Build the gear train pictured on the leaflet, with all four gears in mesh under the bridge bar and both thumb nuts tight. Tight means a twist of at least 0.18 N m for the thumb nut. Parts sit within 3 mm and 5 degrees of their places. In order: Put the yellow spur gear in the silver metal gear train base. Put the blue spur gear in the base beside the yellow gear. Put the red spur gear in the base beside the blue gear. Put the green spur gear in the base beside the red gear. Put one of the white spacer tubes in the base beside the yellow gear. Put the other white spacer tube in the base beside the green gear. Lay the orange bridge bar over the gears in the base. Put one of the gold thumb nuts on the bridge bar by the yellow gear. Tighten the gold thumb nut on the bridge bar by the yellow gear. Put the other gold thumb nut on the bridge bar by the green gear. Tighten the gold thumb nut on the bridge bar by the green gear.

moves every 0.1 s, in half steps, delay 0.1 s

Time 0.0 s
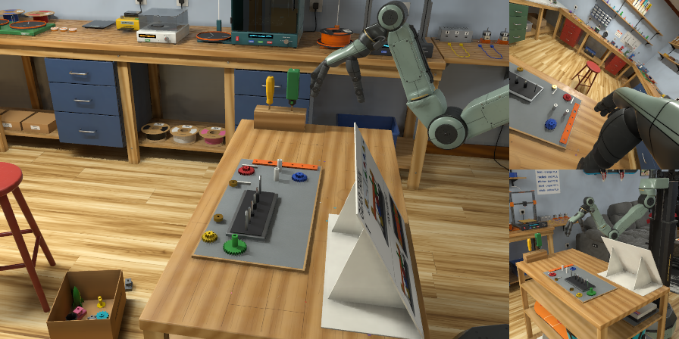C528 R566619596500600499408500538115t519487648i527625649m505626650r484626645e639632566

hold
R500496500
R500488500e500488500
R500478500e500478500
R500468500e500468500
R501460498e498460499
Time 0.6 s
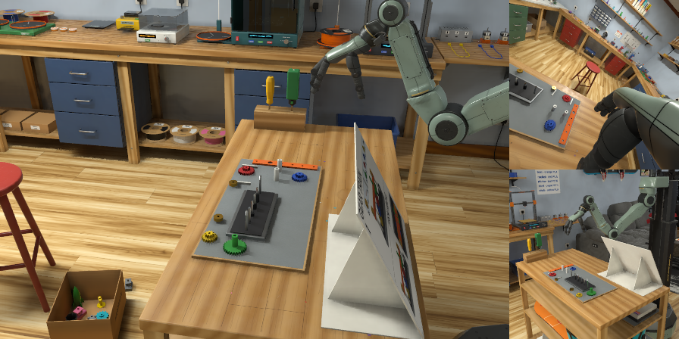C528 R566616596500600499408500538115t519487648i527625649m505626650r484626645e639630566

R500450500e496454501
R500452500e497454503
R500458500e500458500
R500458500e500458500
R500458500e500458500
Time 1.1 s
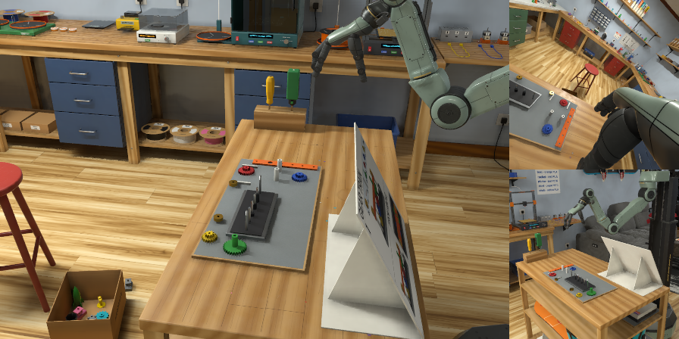C528 R566604596500600499408500538115t519487648i527625649m505626650r484626645e639618566

R500458500e500458500
R500458500e500460500
R500462500e500462500
R500464500e502464499
R500462500e502462499
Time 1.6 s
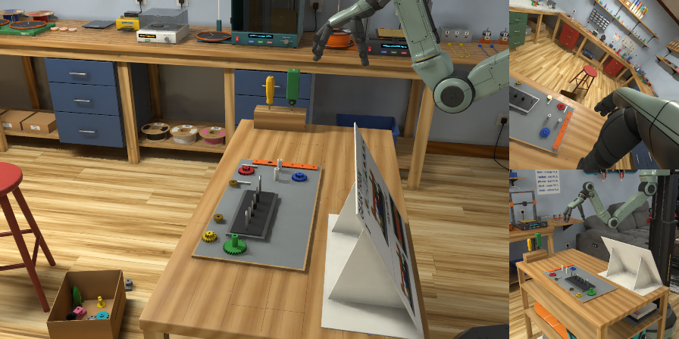C528 R566592596500600499408500538115t519487648i527625649m505626650r484626645e638606566

R500456500e500458500
R500458500e500458500
R500458500e500460500
R500462500e500462500
R500464500e500464500
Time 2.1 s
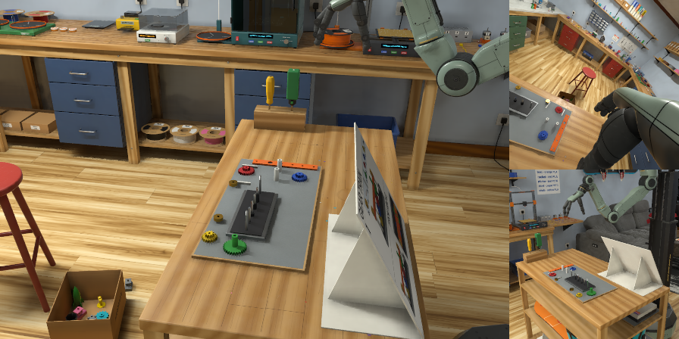C528 R566580596500600499408500538115t519487648i527625649m505626650r484626645e638595566

R500464500e500464500
R501464498e500464500
R501466498e502466499
R500474500e507470496
R500484500
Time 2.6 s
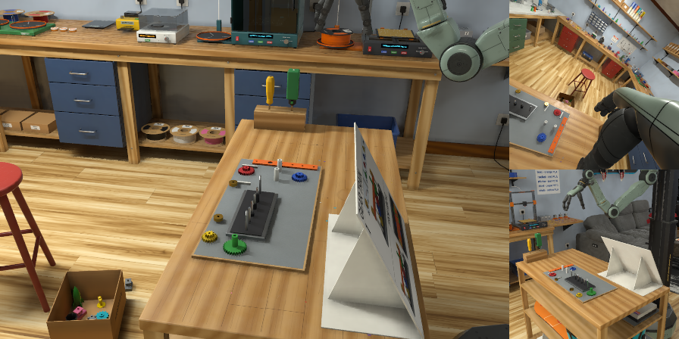C528 R566570596500600499408500538115t519487648i527625649m505626650r484626645e639585566

hold
R500500500
hold
hold
hold
R511506482499494502500
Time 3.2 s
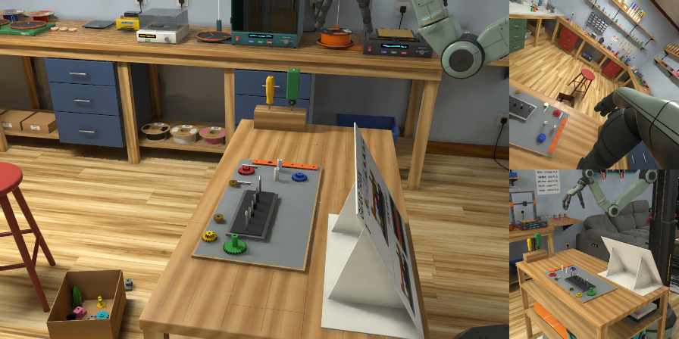C528 R566569596500600499408500538115t519487648i527625649m505626650r484626645e639583566

R523514465501486504500
R530522448500478508500
R535526437499474510500
R538530434500472508500
R539532432498472508500
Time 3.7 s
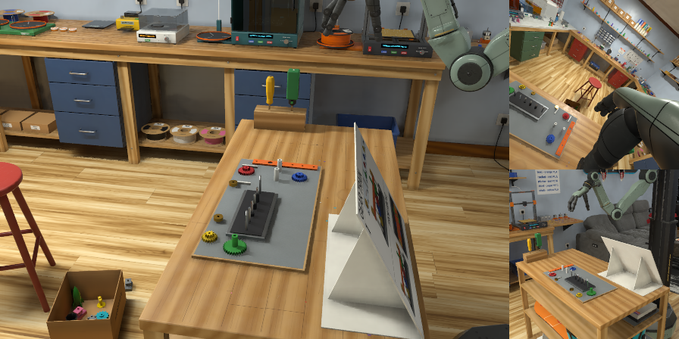C528 R571573587495600499404496526115t519487648i527625649m505626650r484626645e646591562

R539532436498472508500
R541530439498472508500
R543528438498472508500
R544530434497472510500
R543530431497472510500
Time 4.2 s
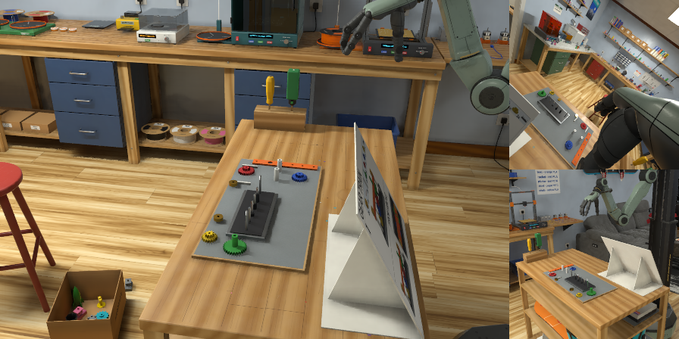C528 R583582567486599497401486497115t519487648i527625649m505626650r484626645e659604554

R543530431498472508500
R540528433498472508500
R540526435498472508500
R536522440498474508500
R532520447498476508500
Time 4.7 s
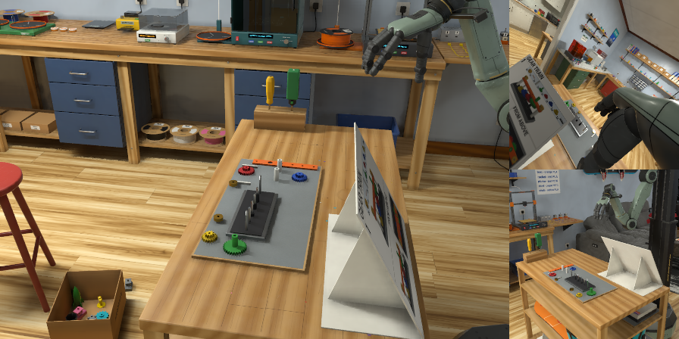C528 R594590548479597492407477472115t519487648i527625649m505626650r484626645e675613545

R525516457498482506500
R519510472499488502500
R508506486
R501502496498498499500
hold
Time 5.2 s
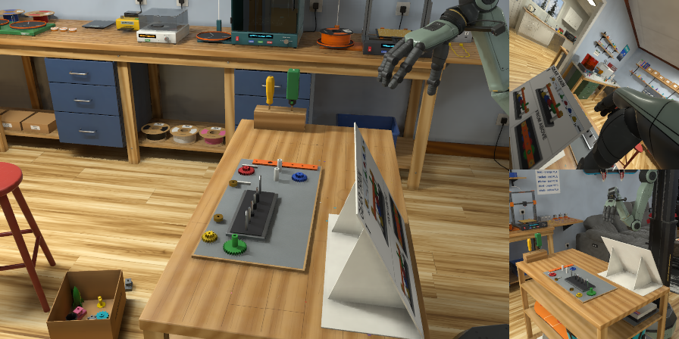C528 R600593538476596489413473459115t519487648i527625649m505626650r484626645e683617540

hold
R501500502
hold
B500500501
B500500502
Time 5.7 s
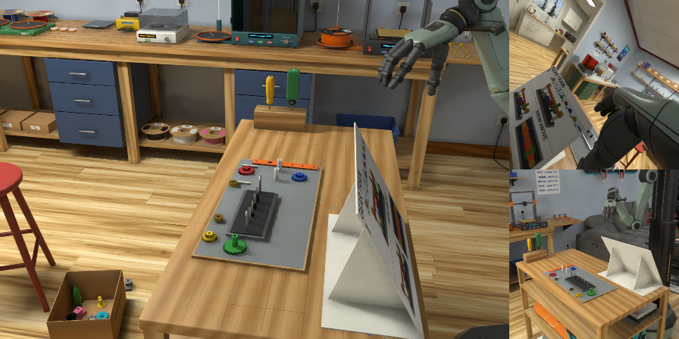C528 R601593538476596488413473459115t519487648i527625649m505626650r484626645e683617541

R499500502 B500500503
B500500504
R501500504500502500500 B500500505
R500500506 B500500505
R502500507 B500500506
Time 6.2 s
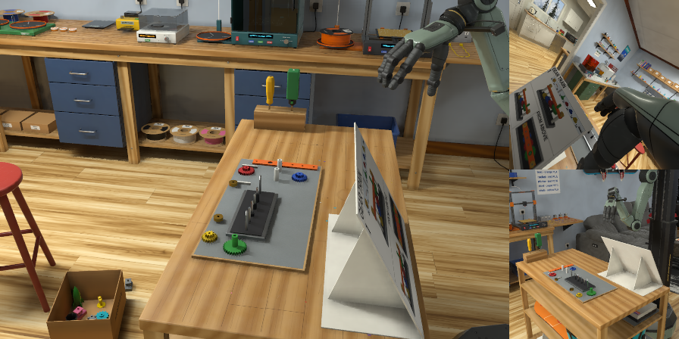C528 R600593537476596487413473458115t519487648i527625649m505626650r484626645e683617540

R502500509500502500500 B500500506
R502500509 B500500507
R501500511500502500500 B500500508
R502500513500504500500 B500500508
R502498513 B500500508
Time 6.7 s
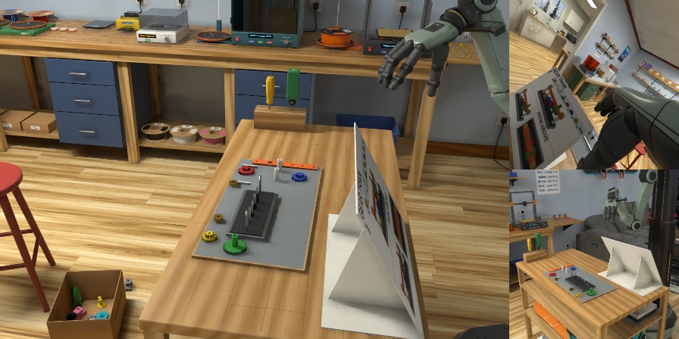C528 R600593536476596487414473457115t519487648i527625649m505626650r484626645e683617540

R502498513500504500500 B500500509
R502500515 B500500510
R502500515500504500500 B500500511
R501500517 B500500512
R503500518502504501500 B500500512
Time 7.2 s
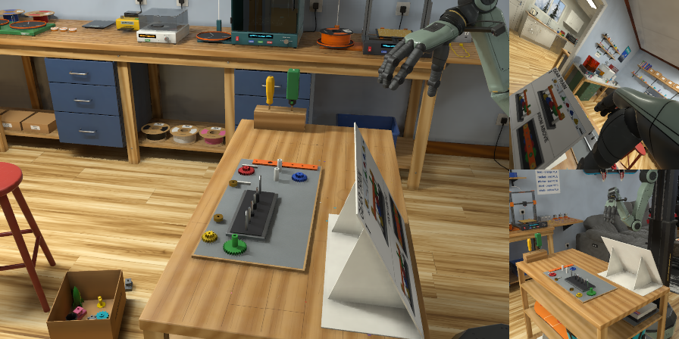C528 R600593536476596487414473457115t519487648i527625649m505626650r484626645e683617539

R503500520502506501500 B500500512
R502500521500506500500 B500500513
R504500522 B500500514
R504500522500504500500 B500500514
R502500523500506500500 B500500514
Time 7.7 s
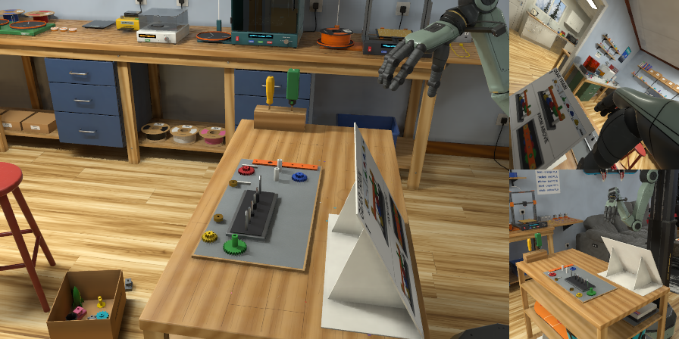C528 R600593535476596487414473456115t519487648i527625649m505626650r484626645e683617538

R503500526500506500500 B500500515
R503500526500506500500 B500500516
R503500524501506498500 B500500517
R505500526501506498500 B500500517
R504500528502506501500 B500500517
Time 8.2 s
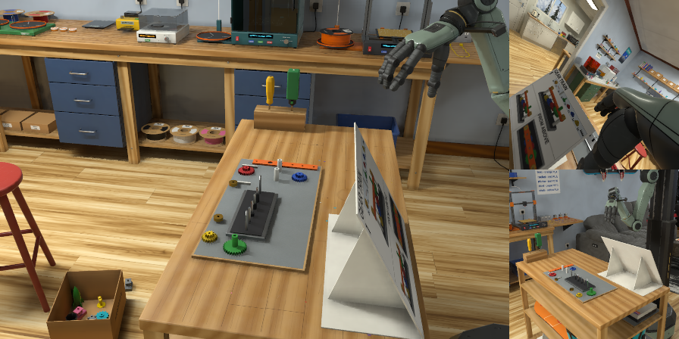C528 R600593534476596487414473456115t519487648i527625649m505626650r484626645e682617538

R504500530502508501500 B500500518
R504500530500508500500 B500500519
R504500530500506500500 B500500519
R504500530500506500500 B500500519
R505500533500508500500 B500500519
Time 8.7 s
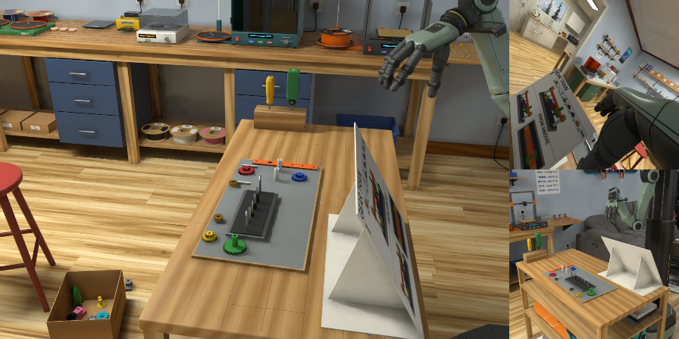C528 R600593534476596487415473456115t519487648i527625649m505626650r484626645e682617536

R504500535500508500500 B500500520
R504500535502508501500 B500500521
R504500535502508499500 B500500521
R504500535501508498500 B500500521
R504500537500508500500 B500500522
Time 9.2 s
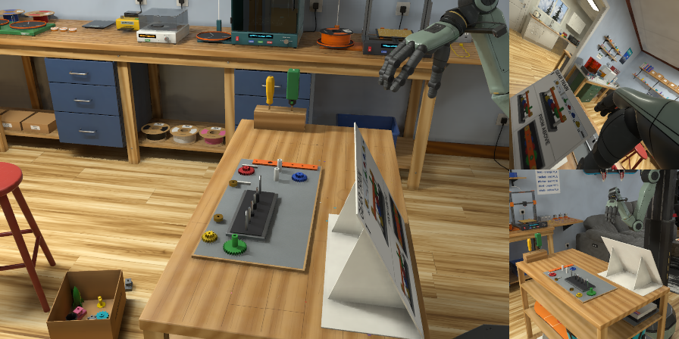C528 R600593533476596487415473455115t519487648i527625649m505626650r484626645e681616535

R504500537500508500500 B500500522
R506500537500510500500 B500500522
R506500537500510500500 B500500522
R504500537502508501500 B500500523
R503500538502508501500 B500500523
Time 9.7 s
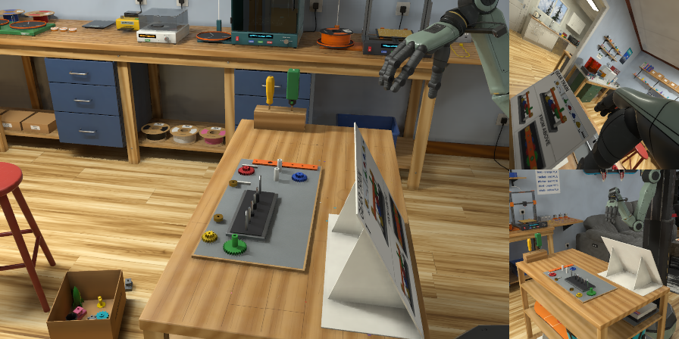C528 R600593533476596486415472456115t519487648i527625649m505626650r484626645e682616534

R505500539500510500500 B500500524
R505500541501510498500 B500500524
R505500541501508498500 B500500524
R505500541500508500500 B500500524
R505500541502510501500 B500500524
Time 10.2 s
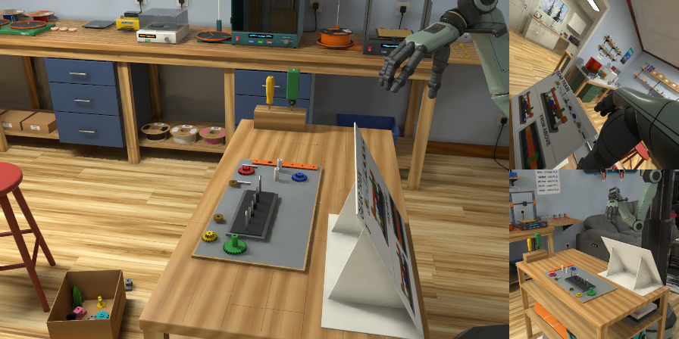C528 R600593532476596486415473455115t519487648i527625649m505626650r484626645e681616533

R507500542502510501500 B500500524
R507500542500510500500 B500500524
R504500543500510500500 B500500525
R504500543501510498500 B500500525
R505500541501510498500 B500500525
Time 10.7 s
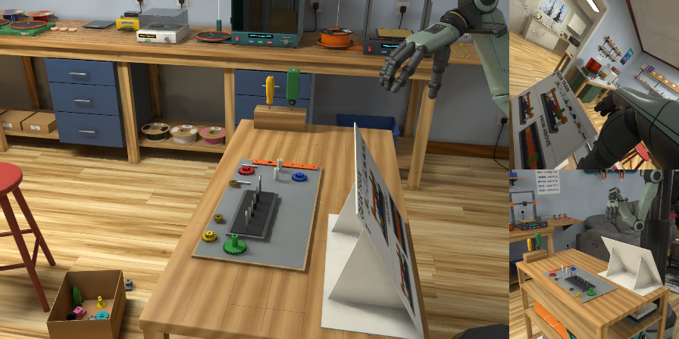C528 R600593532476596486415472455115t519487648i527625649m505626650r484626645e681616532

R504500543502510501500 B500500525
R506500543502510501500 B500500525
R506498543500510500500 B500500525
R504498543500510500500 B500500525
R504500543500510500500 B500500525
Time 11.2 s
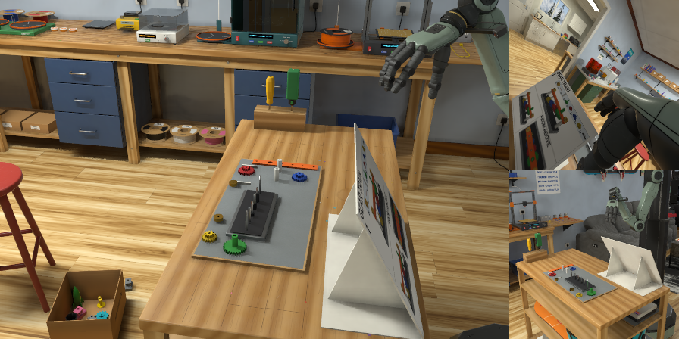C528 R600593532476596486415472454115t519487648i527625649m505626650r484626645e681615531

R506502543502510501500 B500500524
R506500543502510499500 B500500524
R504500543501510498500 B500500525
R504500543500510500500 B500500525
R505500541500510500500 B500500525
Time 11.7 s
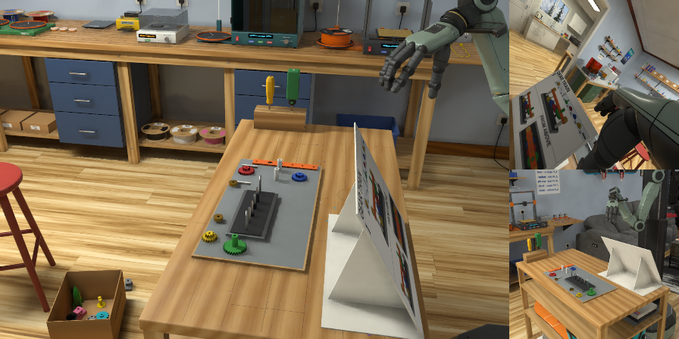C528 R600593532476596486415473454115t519487648i527625649m505626650r484626645e681615530

R507500542502510501500 B500500525
R506500543502510501500 B500500524
R504500543500510500500 B500500524
R504500543500510500500 B500500524
R504500543501510498500 B500500524
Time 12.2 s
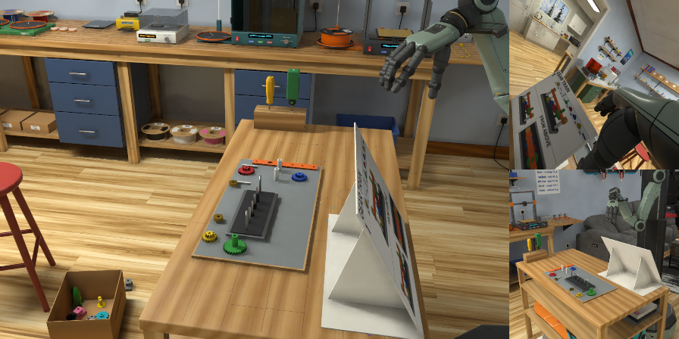C528 R600593531476596486415472454115t519487648i527625649m505626650r484626645e681615529

R505500541502510499500 B500500524
R505500541502510501500 B500500524
R505500541500510500500 B500500523
R507498542500508500500 B500500522
R505500541500508500500 B500500522
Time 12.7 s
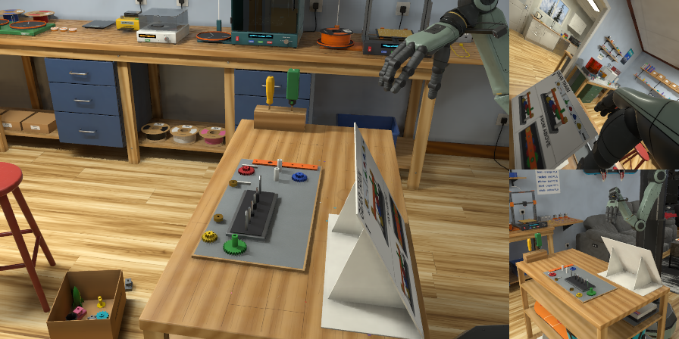C528 R600593531476596486415473455115t519487648i527625649m505626650r484626645e681614529

R503500538500510500500 B500500523
R505500539502510501500 B500500523
R506500537502508499500 B500500522
R506500537501508498500 B500500521
R503500538500510500500 B500500521
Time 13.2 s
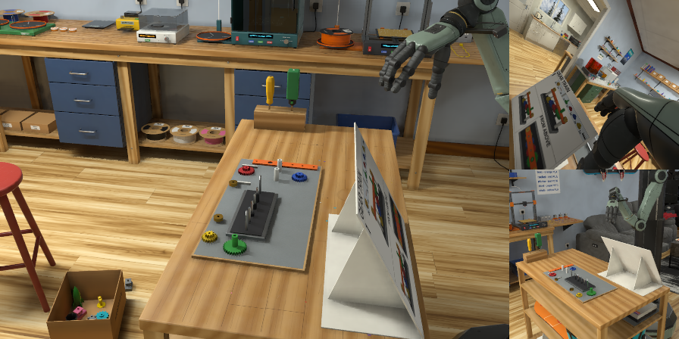C528 R600593532476596486415472454115t519487648i527625649m505626650r484626645e681614528

R503500538500510500500 B500500520
R504500537500508500500 B500500520
R504500535502508501500 B500500520
R504500535502508501500 B500500519
R504500535500508500500 B500500519
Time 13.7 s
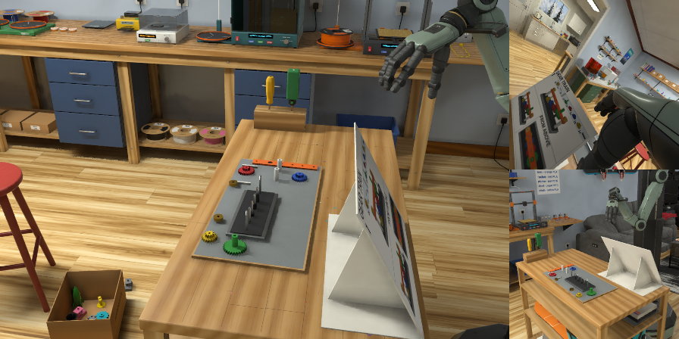C528 R600593532476596486415473455115t519487648i527625649m505626650r484626645e682613528

R504500535500508500500 B500500519
R503500532500506500500 B500500518
R503500532501508498500 B500500517
R506500531502508499500 B500500517
R504498528502506501500 B500500516
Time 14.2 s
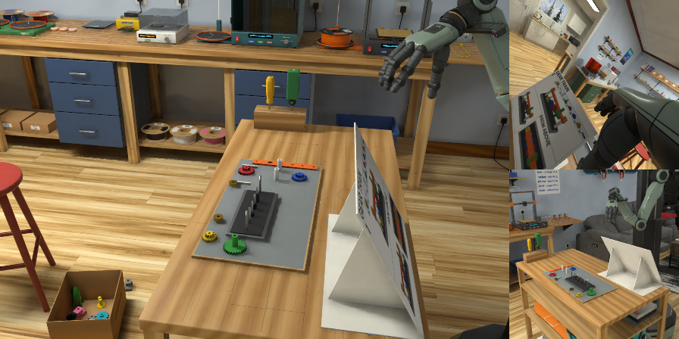C528 R600593532476596486415473455115t519487648i527625649m505626650r484626645e682613528

R504498528500506500500 B500500516
R504500530500508500500 B500500516
R502502528500506500500 B500500515
R503500526500506500500 B500500514
R503500526500506500500 B500500514
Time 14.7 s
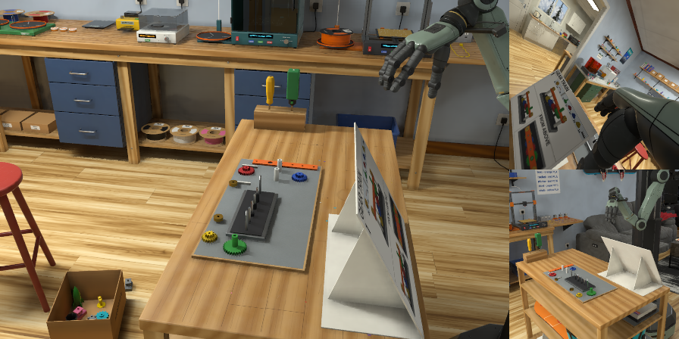C528 R600593533476596487415473455115t519487648i527625649m505626650r484626645e682613527

R503500524500506500500 B500500513
R503500524500506500500 B500500512
R503500524502506501500 B500500512
R504500522502504501500 B500500512
R503500520500504500500 B500500511
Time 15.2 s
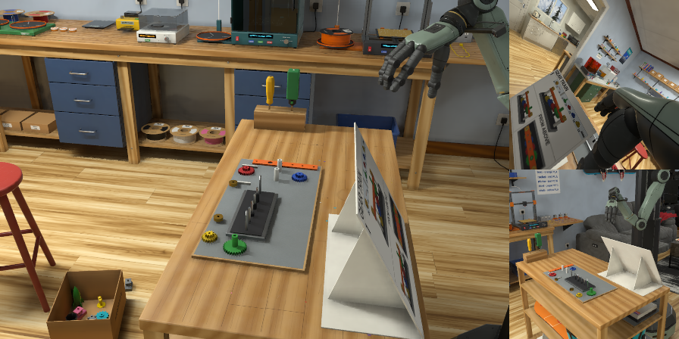C528 R600593533476596487415472456115t519487648i527625649m505626650r484626645e683612527

R503500520500506500500 B500500510
R503500520 B500500509
R503500518500504500500 B500500509
R501498517501504498500 B500500508
R502500515501504498500 B500500508
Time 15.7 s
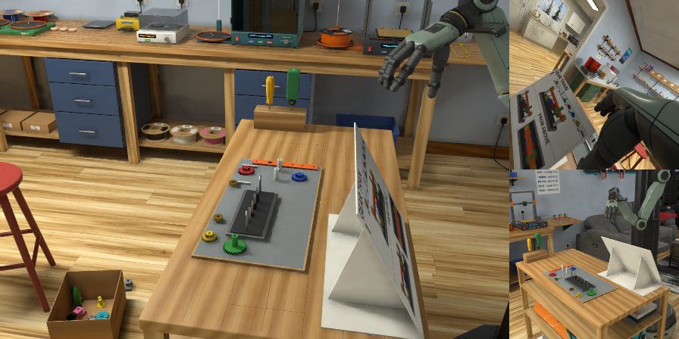C528 R600593534476596487415472456115t519487648i527625649m505626650r484626645e683612527

R502500513500504500500 B500500507
R502500513 B500500506
R500500513500502500500 B500500505
R501500511500502500500 B500500505
R502500509500502500500 B500500505
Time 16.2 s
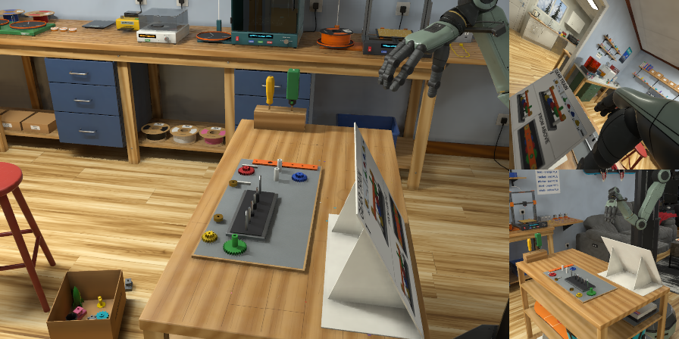C528 R600593535476596487414473456115t519487648i527625649m505626650r484626645e683612528

R502500509500502500500 B500500504
R500498506500502500500 B500500503
R500498506
R500500506502502501500 B500500501
R501500504
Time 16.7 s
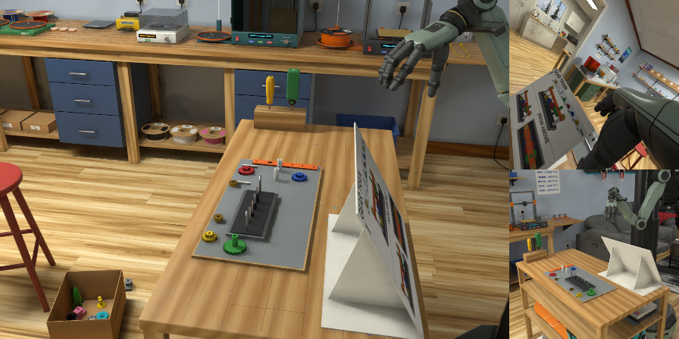C528 R600593535476596487414473456115t519487648i527625649m505626650r484626645e683612528

R501500502
R501500502
R501500502
hold
hold
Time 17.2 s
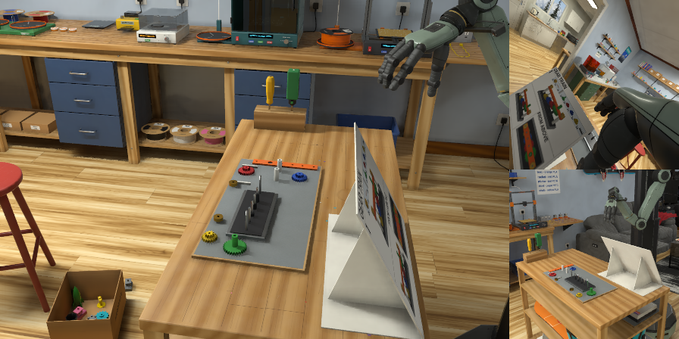C528 R600593536476596488414473457115t519487648i527625649m505626650r484626645e683612528

hold
B502500501
B507500504
B514500508
B522500512
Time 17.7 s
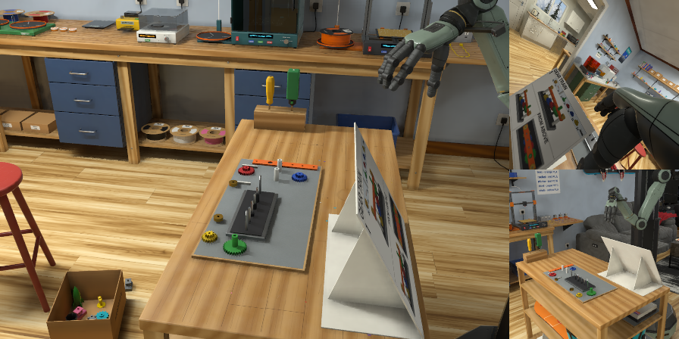C528 R599593534476596487414473456115t519487648i527625649m505626650r484626645e683612527

B531500517
B538501521
B544501524
R499500496 B549501525
B554501528
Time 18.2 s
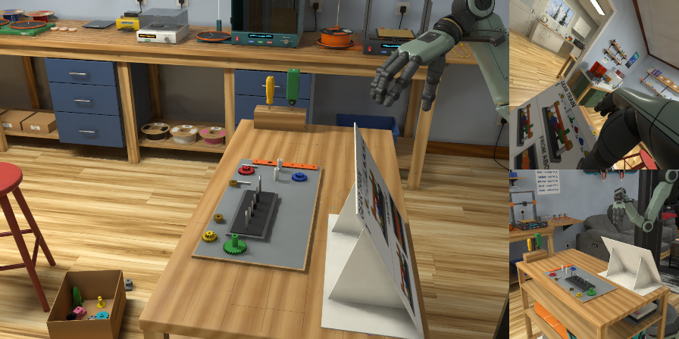C528 R589593506477596486418473450115t519487648i527625649m505626650r484626645e673612508

B557502531
B559502532
B561502531
B561502532
B560502532
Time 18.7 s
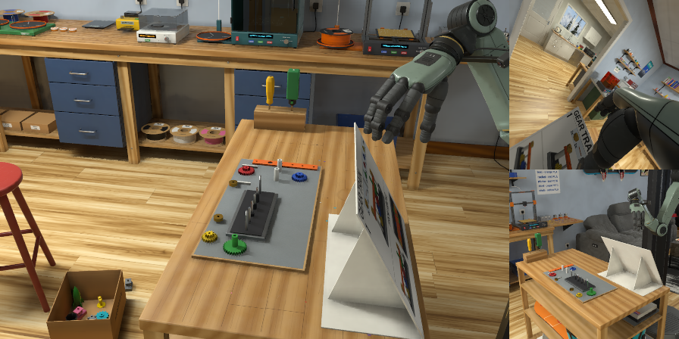C528 R577593465479596483424473441115t519487648i527625649m505626650r484626645e660612473

B558502530
B555502528
B551501526
B546501523
B540501522
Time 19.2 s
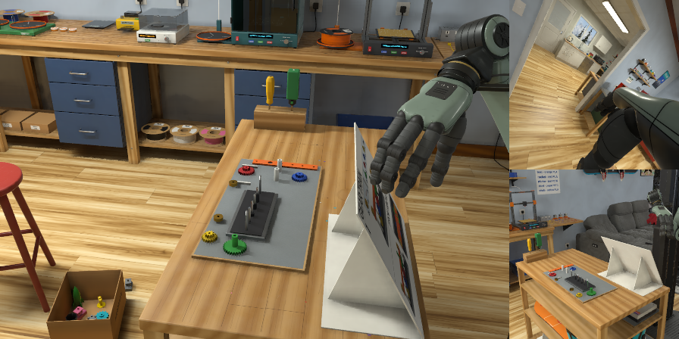C528 R569593417481596481432473432115t519487648i527625649m505626650r484626645e651612438

B533501518
B525501513
B518500508
B510500504
B505500502
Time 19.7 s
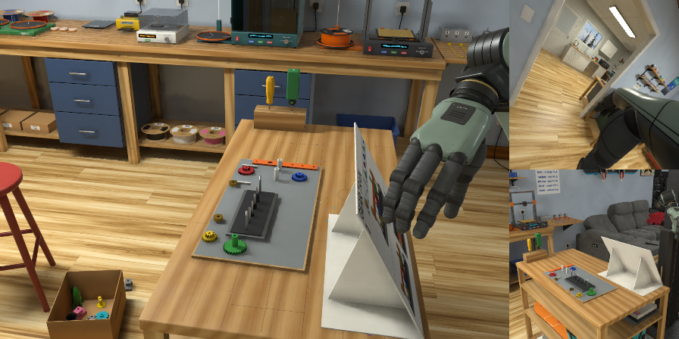C528 R567593396482596480435473429115t519487648i527625649m505626650r484626645e648612419

B511500501
B524500501
B536500500
B545500499
R498502491 B550500499
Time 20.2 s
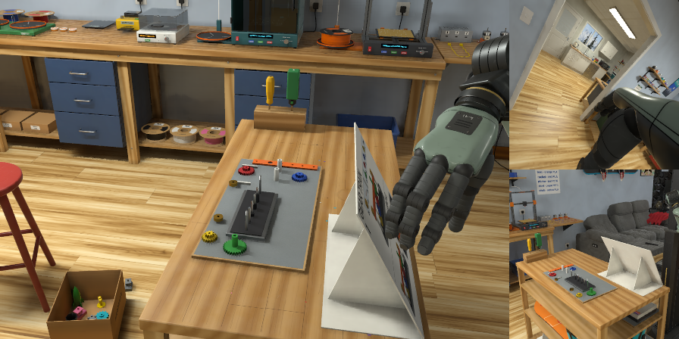C528 R565593384482596479436472428115t519487648i527625649m505626650r484626645e646612408

B550500499
B546500499
B538500499
B527500500
B514500500
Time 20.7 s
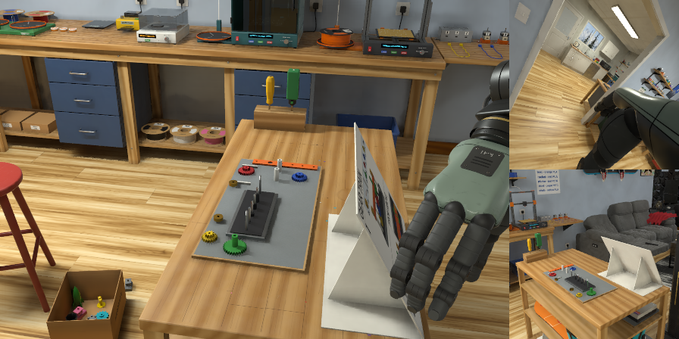C528 R561593359482596480436473428115t519487648i527625649m505626650r484626645e641612383

hold
hold
hold
hold
hold
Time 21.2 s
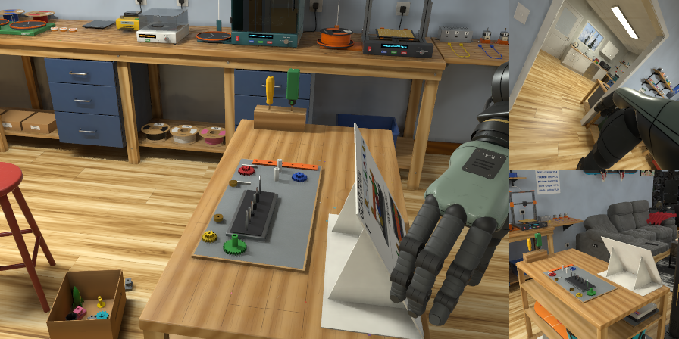C528 R561593358482596479435473429115t519487648i527625649m505626650r484626645e641612380

hold
hold
hold
hold
hold
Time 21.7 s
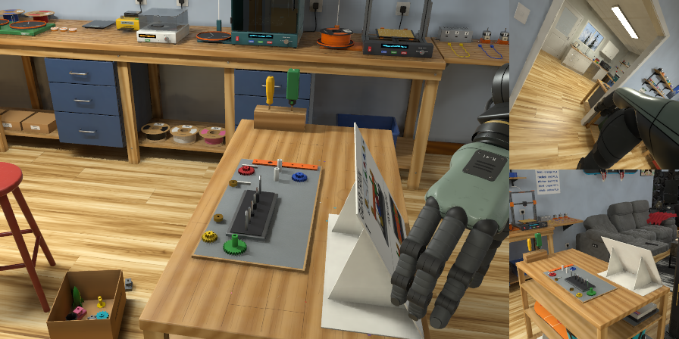C528 R561593358482596480436473429115t519487648i527625649m505626650r484626645e641612380

B501500499
B504500495
B507500490
B510500485
B514500481
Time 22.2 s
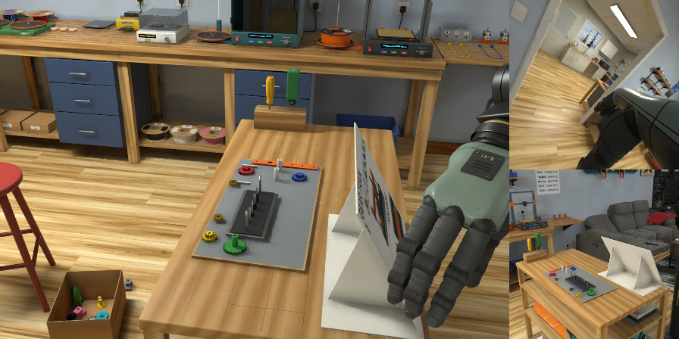C528 R560593358482596480434473430115t519487648i527625649m505626650r484626645e640612379

B518500476
B521499471
R500500500 B523499466
B526499464
B530499460
